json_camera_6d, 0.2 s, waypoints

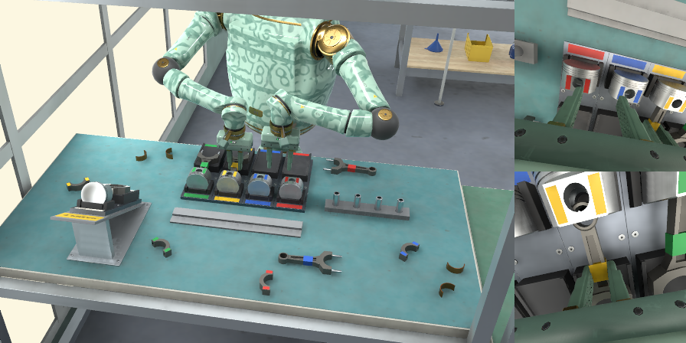R -73 -20 1964, -1 82 57, -99 -10 14, 21. L 69 -21 1821, -2 82 57, -99 -11 13, 50. Base. Camera 1152, 1 -82 -57
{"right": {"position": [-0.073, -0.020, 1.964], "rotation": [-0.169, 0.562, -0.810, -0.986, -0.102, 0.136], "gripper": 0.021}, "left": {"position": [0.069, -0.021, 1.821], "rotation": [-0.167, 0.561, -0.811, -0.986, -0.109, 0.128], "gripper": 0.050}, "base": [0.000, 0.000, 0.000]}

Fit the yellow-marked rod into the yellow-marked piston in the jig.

{"right": {"position": [-0.074, -0.018, 1.959], "rotation": [-0.170, 0.563, -0.809, -0.985, -0.100, 0.137], "gripper": 0.000}, "left": {"position": [0.069, -0.021, 1.821], "rotation": [-0.167, 0.561, -0.811, -0.986, -0.109, 0.128], "gripper": 0.050}, "base": [0.000, 0.000, 0.000]}
